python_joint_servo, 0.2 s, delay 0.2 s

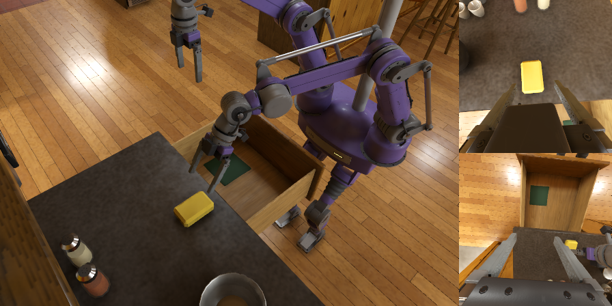R joints 11 25 49 2 82 -11, 489 -268 562, 0 0 -100, 0 100 0, 80. L joints -23 25 91 -18 54 28, 625 -43 376, 51 0 -86, -1 -100 -1, 80. Torso joints 281. Camera 919 422 1149, -42 -49 -77, -77 64 1
right.servo_j([0.189, 0.430, 0.855, 0.026, 1.431, -0.191])
right.gripper.move(0.080)
left.servo_j([-0.400, 0.438, 1.590, -0.306, 0.951, 0.487])
left.gripper.move(0.080)
torso.move(0.281)

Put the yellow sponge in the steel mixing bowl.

right.servo_j([0.189, 0.433, 0.854, 0.027, 1.432, -0.191])
left.servo_j([-0.389, 0.456, 1.613, -0.297, 0.948, 0.473])
